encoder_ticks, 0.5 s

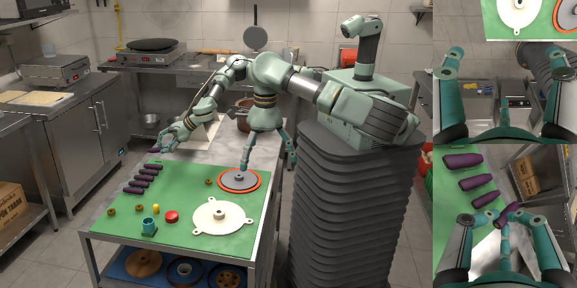R joints 102 36 -125 88 -154 61 -35, 721 -302 92, 74 -21 -64, 1 -95 31, 17, tips 0 -19 146, 9 5 143, -17 11 146. L joints 120 41 -96 91 -113 129 -84, 491 237 303, 0 0 -100, 0 -100 0, 142, tips 0 82 147, 71 -41 147, -71 -41 147. Torso joints 376. Base. Camera 823 1020 779, -22 -86 -46, -96 26 -3
3209,2460,626,3049,301,2739,1653,17,0,-19,146,9,5,143,-17,11,146,3416,2510,958,3087,758,3520,1088,142,0,82,147,71,-41,147,-71,-41,147,376,0,0,2048

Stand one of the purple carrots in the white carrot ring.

3398,2590,686,3223,557,2811,1618,1,0,-4,139,1,1,138,-2,-5,135,3415,2510,958,3086,758,3520,1087,142,0,82,147,71,-41,147,-71,-41,147,375,0,0,2048
